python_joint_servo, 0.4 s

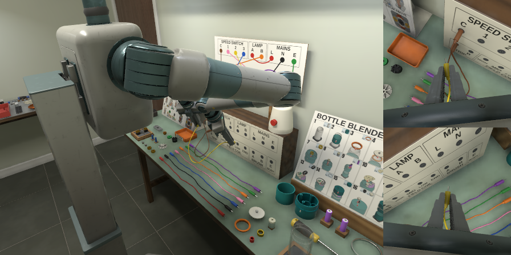R joints 74 12 -113 112 -142 87 -29, 542 -5 992, 48 -7 -87, -57 -78 -26, 12. L joints 76 44 -118 121 32 -78 134, 549 267 983, 44 19 -88, 58 -80 12, 12. Torso joints 946. Camera -158 -741 1592, 49 74 -45, 81 -58 -7
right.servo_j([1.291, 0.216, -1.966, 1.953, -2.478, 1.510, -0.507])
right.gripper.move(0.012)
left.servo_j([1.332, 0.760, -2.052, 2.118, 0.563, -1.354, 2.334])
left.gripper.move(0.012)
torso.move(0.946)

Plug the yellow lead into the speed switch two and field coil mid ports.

right.servo_j([1.288, 0.147, -2.017, 1.844, -2.627, 1.244, -0.710])
right.gripper.move(0.000)
left.servo_j([1.387, 0.743, -2.085, 2.118, 0.503, -1.180, 2.140])
left.gripper.move(0.000)
